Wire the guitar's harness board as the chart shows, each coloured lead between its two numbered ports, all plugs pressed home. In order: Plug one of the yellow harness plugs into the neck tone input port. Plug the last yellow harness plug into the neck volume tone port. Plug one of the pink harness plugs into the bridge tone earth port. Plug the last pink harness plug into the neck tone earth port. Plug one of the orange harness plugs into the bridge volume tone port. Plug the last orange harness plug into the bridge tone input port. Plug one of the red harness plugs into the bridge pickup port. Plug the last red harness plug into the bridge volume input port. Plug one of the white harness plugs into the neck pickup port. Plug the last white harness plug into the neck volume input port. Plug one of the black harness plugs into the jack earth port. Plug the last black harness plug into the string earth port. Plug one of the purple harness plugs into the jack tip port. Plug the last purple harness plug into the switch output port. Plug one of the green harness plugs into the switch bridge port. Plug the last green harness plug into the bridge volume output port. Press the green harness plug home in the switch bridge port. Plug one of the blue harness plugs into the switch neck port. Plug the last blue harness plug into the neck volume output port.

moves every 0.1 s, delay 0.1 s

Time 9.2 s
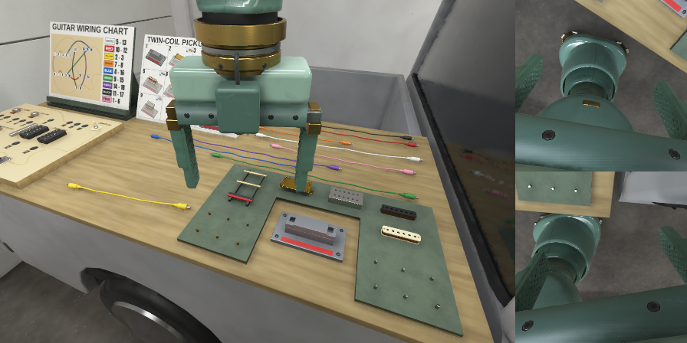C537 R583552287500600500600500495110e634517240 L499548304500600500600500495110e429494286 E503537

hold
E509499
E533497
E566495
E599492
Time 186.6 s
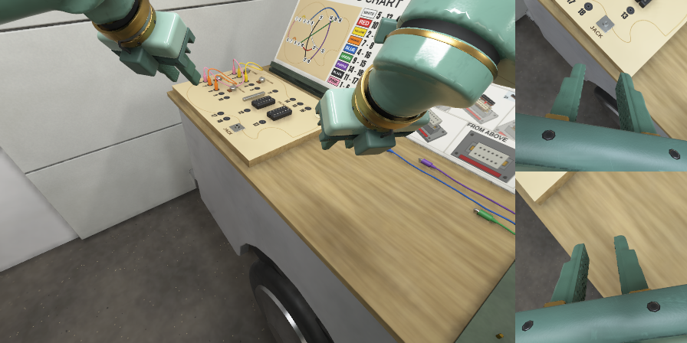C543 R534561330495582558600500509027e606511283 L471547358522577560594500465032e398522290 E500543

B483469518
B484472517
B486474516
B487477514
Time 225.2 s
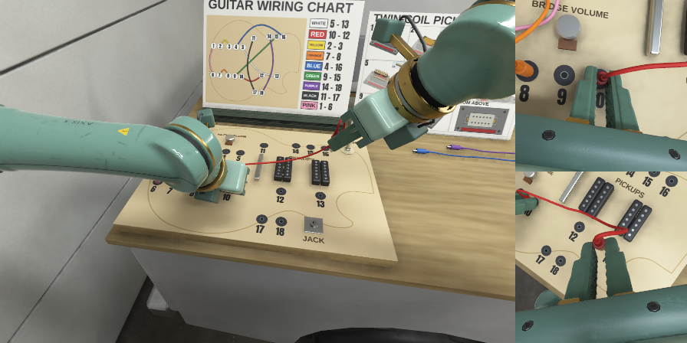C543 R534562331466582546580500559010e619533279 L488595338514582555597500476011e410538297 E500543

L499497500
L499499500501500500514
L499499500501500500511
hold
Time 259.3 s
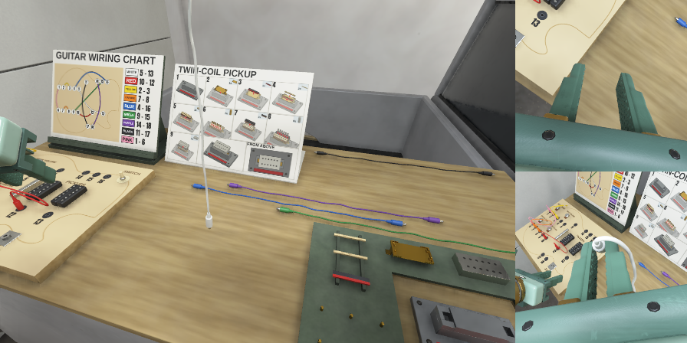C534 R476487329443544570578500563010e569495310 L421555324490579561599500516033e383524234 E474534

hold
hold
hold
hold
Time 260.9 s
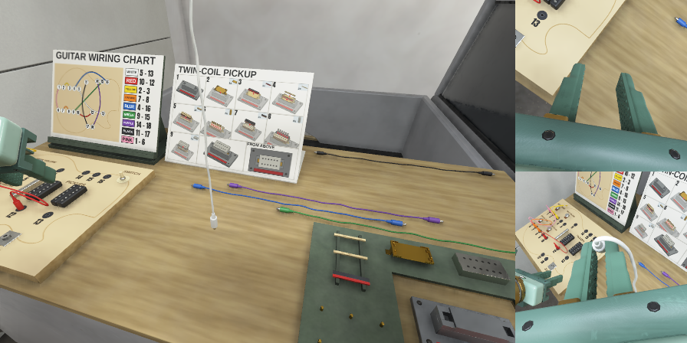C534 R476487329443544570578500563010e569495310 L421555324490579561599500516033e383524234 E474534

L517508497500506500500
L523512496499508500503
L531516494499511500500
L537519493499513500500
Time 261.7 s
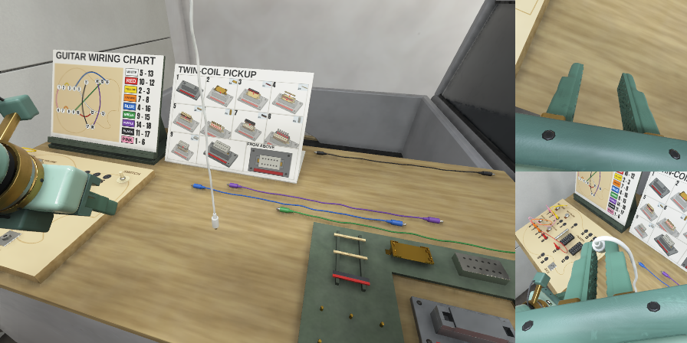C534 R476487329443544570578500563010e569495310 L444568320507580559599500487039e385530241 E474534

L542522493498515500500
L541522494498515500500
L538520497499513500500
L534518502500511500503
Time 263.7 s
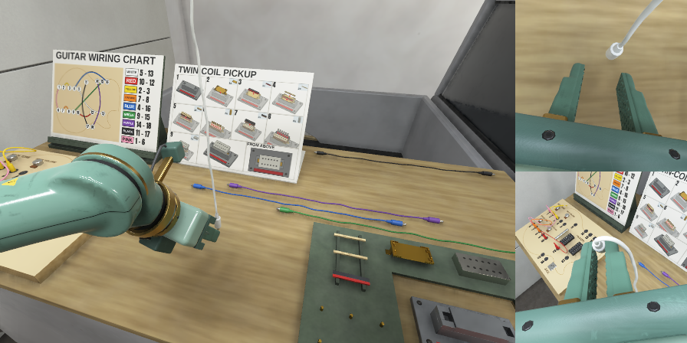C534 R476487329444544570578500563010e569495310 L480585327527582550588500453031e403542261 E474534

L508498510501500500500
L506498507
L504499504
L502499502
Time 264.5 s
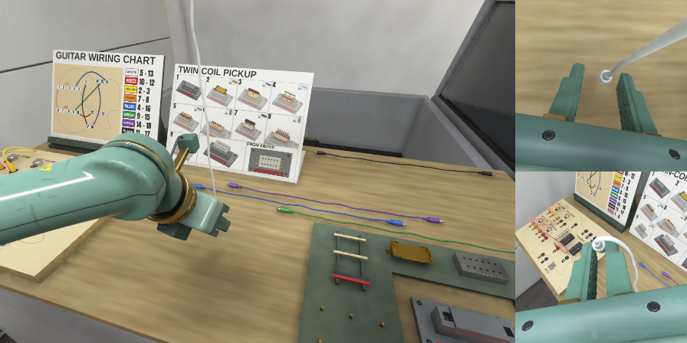C534 R476487329443544570578500563010e569495310 L484585331527582551588500453034e408542265 E474534

hold
hold
L500499499500500500470
hold
hold
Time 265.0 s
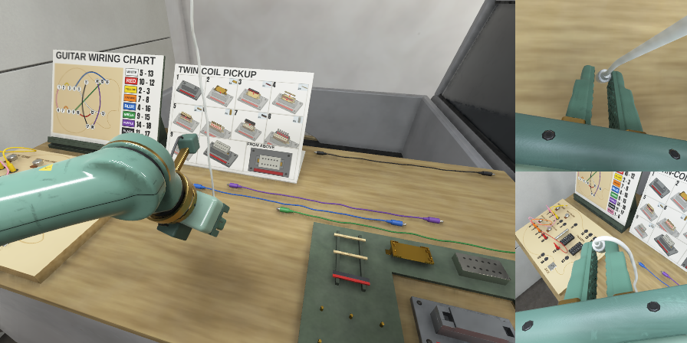C534 R476487329443544570578500563010e569495310 L484585331527582550588500453011e408542265 E474534

hold
hold
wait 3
L497498500500499500500
L493496500500497500500
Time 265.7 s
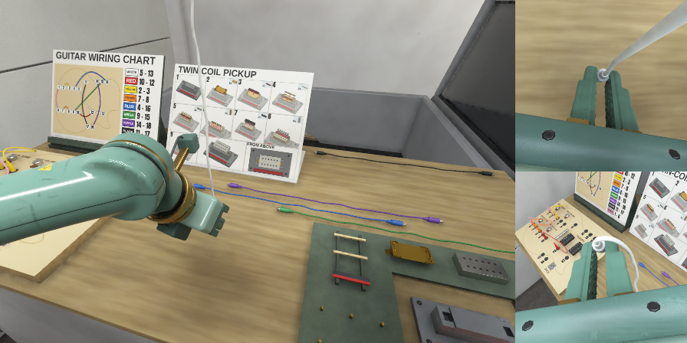C534 R476487329443544570578500563010e569495310 L484585331527582550588500453010e408542265 E474534

R501502500 L487493501500495500500
R501507501499499499500 L481491502500493500500
R502514502498498497500 L475489502500491500500
R504519504497497496500 L470487502500490500500
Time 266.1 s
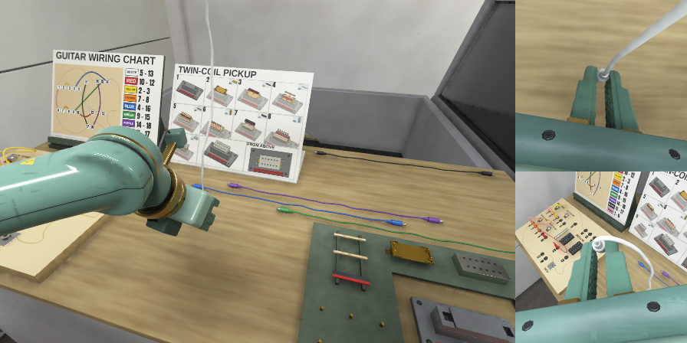C534 R477489329443545569577500564010e570496311 L478582332523582552591500459010e405540263 E474534

R505526506497495496500 L468485502500489500500
R505531507496494495500 L466484503500488500500
R506534508495495494500 L465484503500487501500
R507535507494495493500 L465484502500487501500
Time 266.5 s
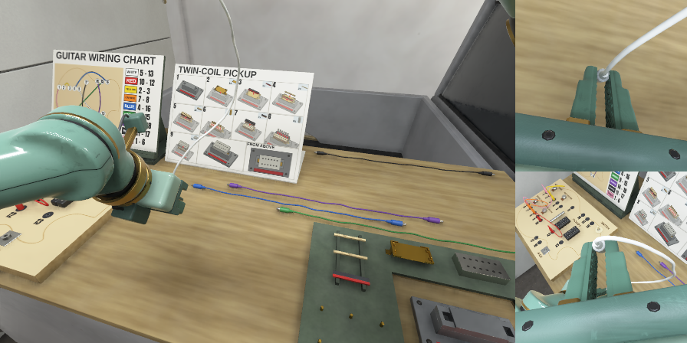C534 R478500331442551563573498569010e573502314 L465576333515582556597500475010e399535258 E474534

R507535507494494494500 L465483502500488500500
R507535508495494494500 L465483502500488500500
R507536508495494494500 L466484502500487500500
R507536507495494494500e509523508 L466484502500487500500
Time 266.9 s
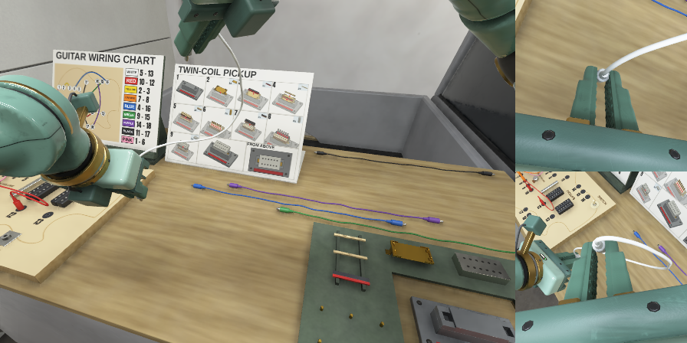C534 R481515335442562554567497575010e578511318 L449569334504582557600500493010e395530253 E474534

R507535507495494494500 L467484502500488500500
R507535508495494493500 L468485502500489501500
R507535508495494493500 L473487501500490500500
R507535508495494494500 L479489501500492500500
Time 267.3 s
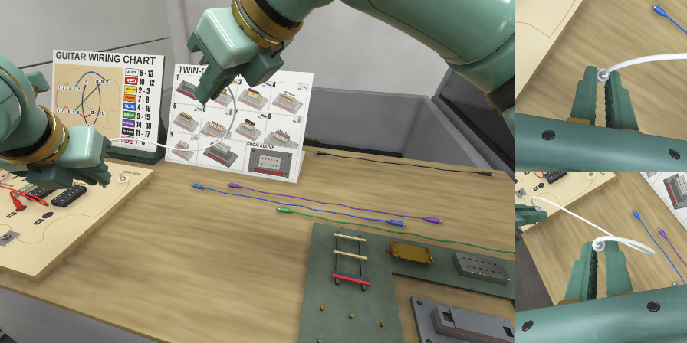C534 R484531339444571543559497581010e582520321 L435563335494582557599500511010e392526248 E474534

R507534508495494494500 L485493501500494500500
R507532507495495494500e507508500 L490495500e500497499
R505527505496496495500e509492494 L495497500500498501500e500498499
R504522504497496496500e509480490
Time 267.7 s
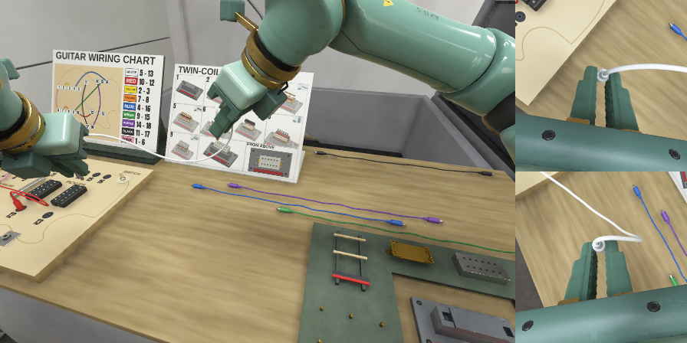C534 R487546342448579533552498586010e584526322 L427560336489582556598500520010e391524247 E474534

R504515503498497498500e506479490 L500499499500500500500
R503508502498499499500e504483492
R502504500
hold
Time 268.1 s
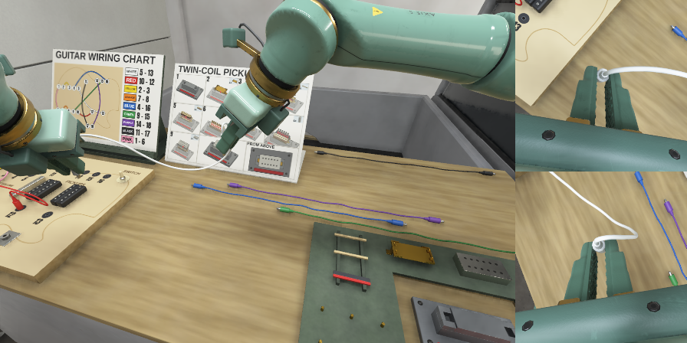C534 R488553344449582528548500588010e587518318 L427559336488582556598500521010e392524247 E474534

hold
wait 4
R500499499
L501499499
hold
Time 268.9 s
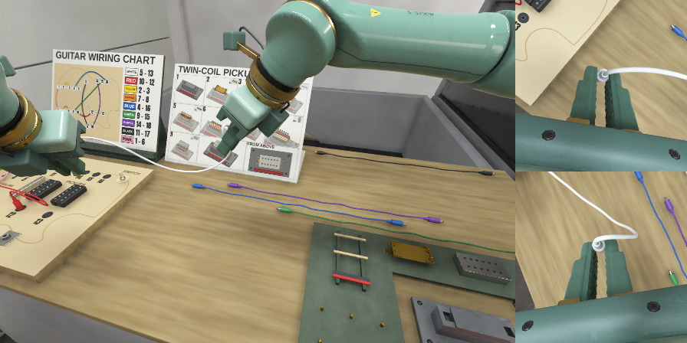C534 R489554344450582528548500588010e587517318 L427559336488582556598500521010e392524247 E474534

hold
hold
B500501499
B502505497
B504511494
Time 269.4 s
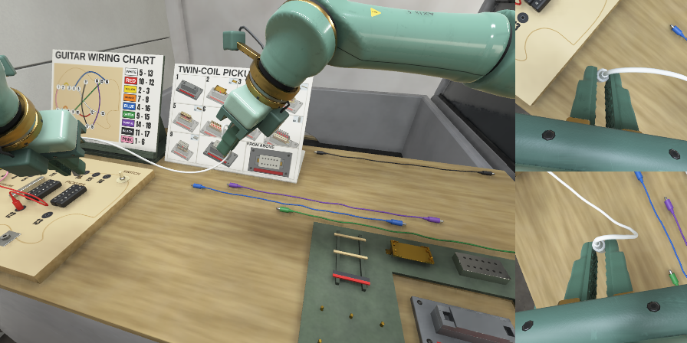C534 R488554344450582528548500588010e587517318 L427559336488582556598500521010e392524247 E474534

B506517491
B508523488
B510530484
B512535481
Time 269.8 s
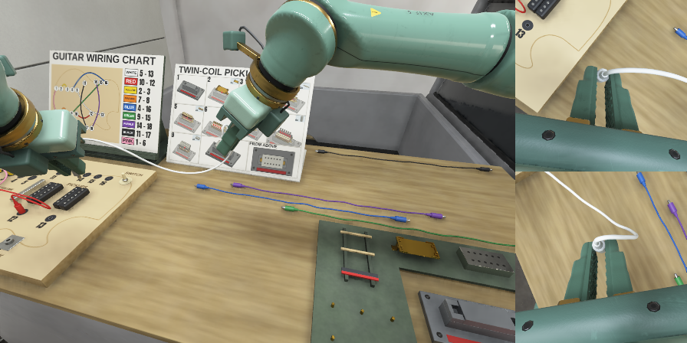C534 R488554344450582528548500588010e588517318 L427559336488582556598500521010e393524246 E474534

B514539479
B516544477
B517550474
B519554471
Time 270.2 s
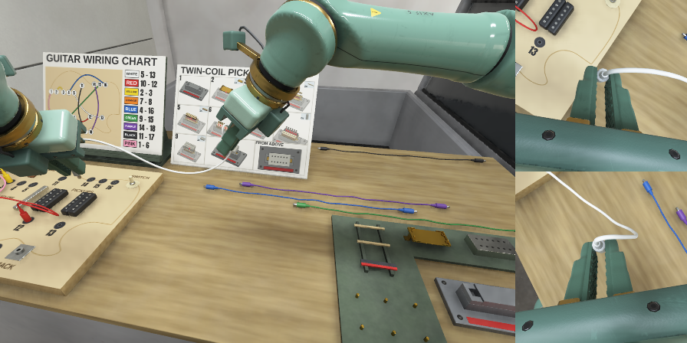C534 R488554344450582528548500588010e589517319 L427559336488582556598500521010e394524246 E474534

B521556470
B522560468
B523563466
B524565465
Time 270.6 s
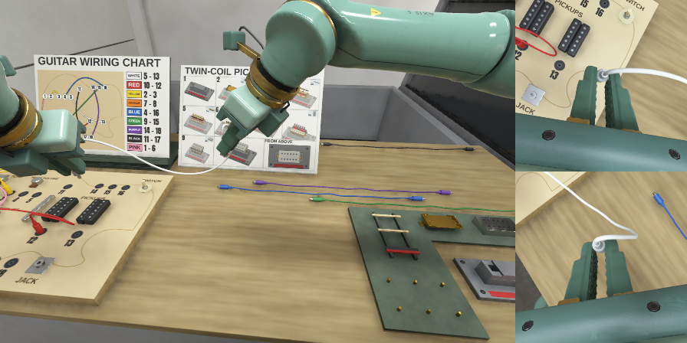C534 R488554344450582528548500588010e589517319 L427559336488582556598500521010e395524245 E474534

B524567464
B525569463
B525569463
B525569463
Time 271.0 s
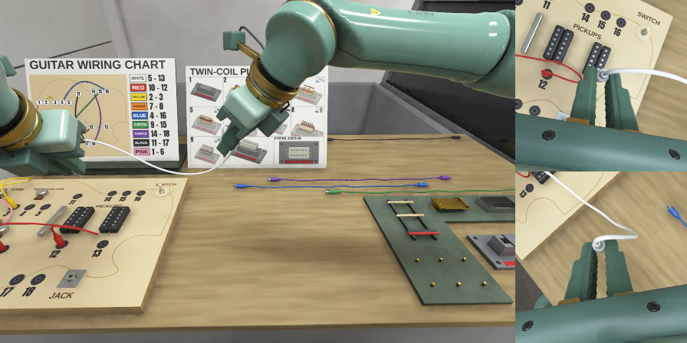C534 R488554344450582528548500588010e590517319 L427559336488582556598500521010e395524246 E474534

B525568463
B525567464
B525567464
B524565465
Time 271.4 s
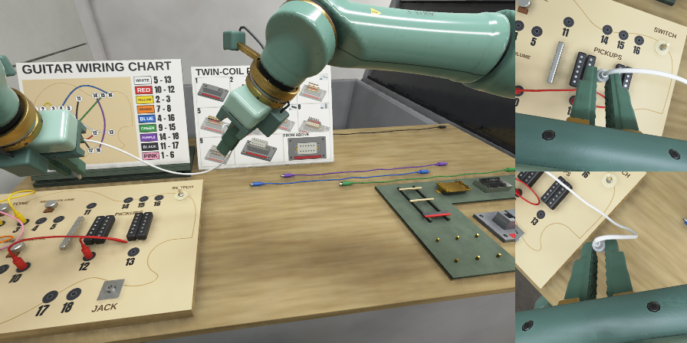C534 R488554344450582528548500588010e590517319 L427559336488582556598500521010e395524246 E474534

B522562467
B521559469
B520556470
B519552472
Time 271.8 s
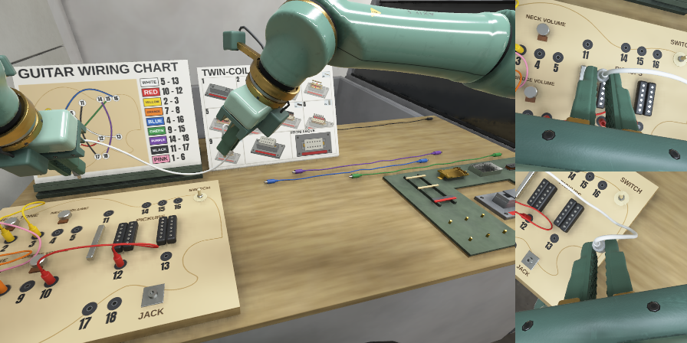C534 R488554344450582528548500588010e589517319 L427559336488582556598500521010e394524246 E474534

B517547475
B515543477
B513539479
B512533483
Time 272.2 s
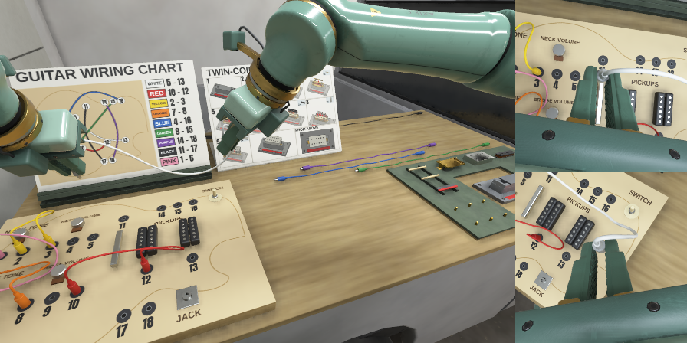C534 R489554344450582528548500588010e589517319 L427559336488582556598500521010e394524246 E474534

B510527486
B507521489
B505516491
B503509495
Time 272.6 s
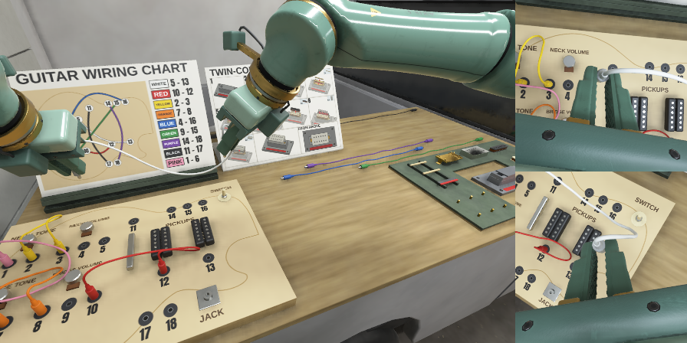C534 R489554344450582528548500588010e588517318 L427559336488582556598500521010e393524246 E474534

hold
hold
hold
hold
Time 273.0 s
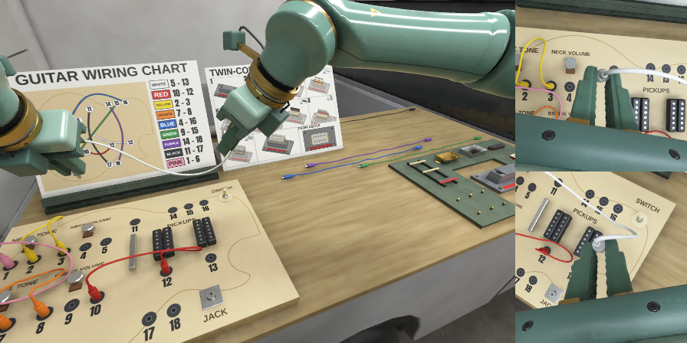C534 R488554344450582528548500588010e587517317 L427559336488582556598500521010e391524247 E474534

hold
hold
hold
E510502
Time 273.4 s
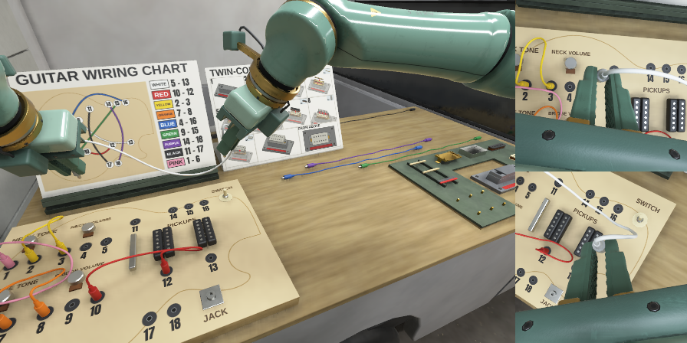C534 R489554344450582528548500588010e587517318 L427559336488582556598500521010e392524247 E474534

E535509
E566518
E588524
E589524
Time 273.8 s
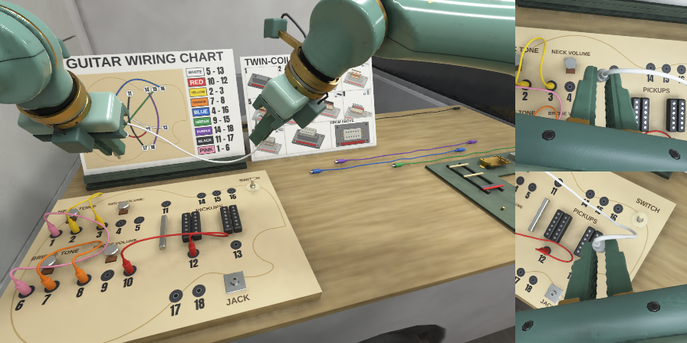C537 R508553345455582536562500578010e601516302 L446558347498582557600500504010e396523265 E484537

E567518
hold
hold
hold
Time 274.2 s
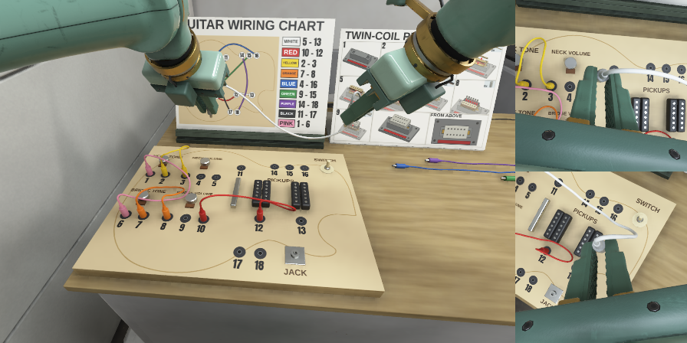C541 R540551339466582547581500558010e618514273 L481556358513582556597500477010e411521293 E499541

hold
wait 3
L500502499
L500505499
L499509499500501500500
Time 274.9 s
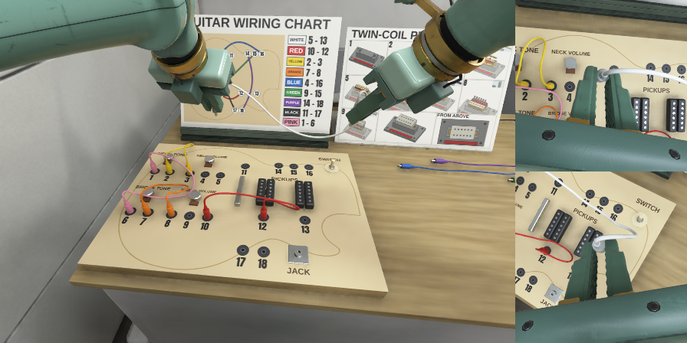C541 R541551339467582547582500558010e618514272 L482556358514582555597500476010e411521294 E500541

L499512499
L499517498500502500500
L499521498500502500500
L499523499500502500500
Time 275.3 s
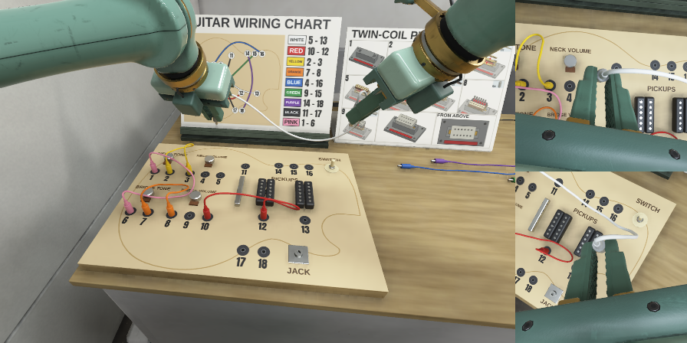C541 R541551339467582547582500558010e618514272 L482562358515582555597500474010e410524294 E500541

L498524499500502500500
L498524498500502500500
L499525498500502500500
L499525498500502500500
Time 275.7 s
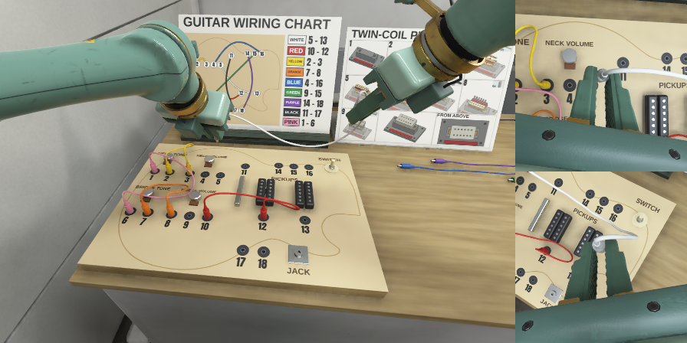C541 R541551339467582547582500558010e618514272 L481573358516582555596500471010e408530295 E500541

L499524498501502500500
L498523498501502499500
L499522498500502499500
L499519498500502500500
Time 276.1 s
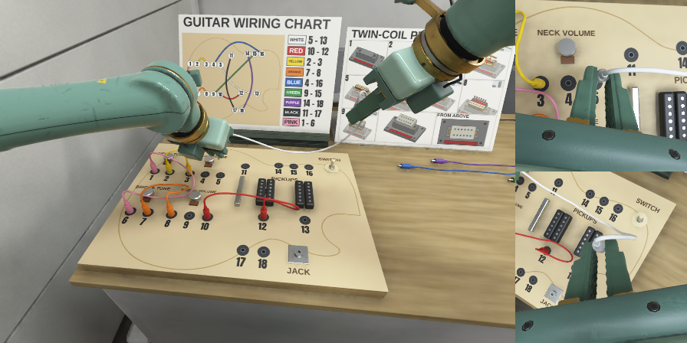C541 R541551339467582547582500558010e618514272 L481583357518582555595500468010e406537295 E500541

L500515498
L500510499
L500506499
L500503499500501500500
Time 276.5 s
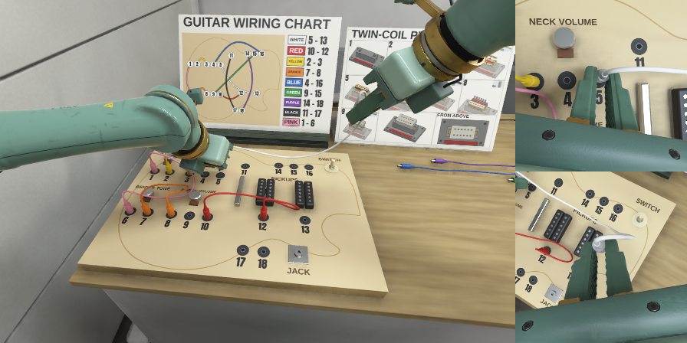C541 R541551339467582547582500558010e618514272 L481590357519582554594500467010e406541295 E500541

hold
L500499500500500500500
hold
hold
hold
